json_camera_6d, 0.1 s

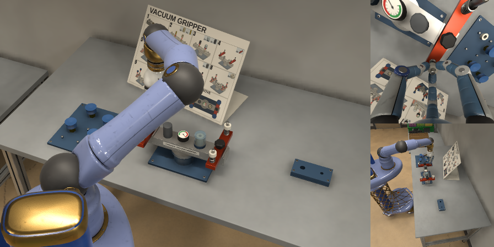R -83 -60 1522, -1 73 68, -91 -29 29, 16, tips 0 -14 146, 15 8 146, -14 9 146. Base. Camera 1145, 1 -73 -68
{"arm": {"position": [-0.083, -0.060, 1.522], "rotation": [-0.407, 0.621, -0.670, -0.913, -0.285, 0.291], "gripper": 0.016, "thumb": [0.000, -0.014, 0.146], "index": [0.015, 0.008, 0.146], "middle": [-0.014, 0.009, 0.146]}, "base": [0.000, 0.000, 0.000]}

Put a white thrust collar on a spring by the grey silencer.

{"arm": {"position": [-0.083, -0.059, 1.523], "rotation": [-0.407, 0.621, -0.670, -0.913, -0.285, 0.291], "gripper": 0.001, "thumb": [0.000, -0.007, 0.142], "index": [0.004, 0.003, 0.141], "middle": [-0.003, 0.002, 0.140]}, "base": [0.000, 0.000, 0.000]}
